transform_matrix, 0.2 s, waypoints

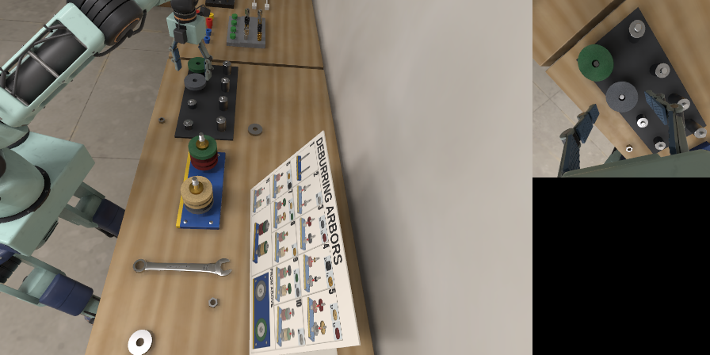R 216 588 83, 0 1 -100, 99 -13 0, 100. Base. Camera 600 -221 758, -6 56 -83, 97 23 9
matrix: 0.133 0.991 0.004 0.216 0.991 -0.133 0.008 0.588 0.008 0.003 -1.000 0.083; gripper: 0.100
base: 0.000 0.000 0.000

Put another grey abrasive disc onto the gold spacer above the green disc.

matrix: 0.132 0.991 0.004 0.217 0.991 -0.132 0.007 0.588 0.007 0.003 -1.000 0.063
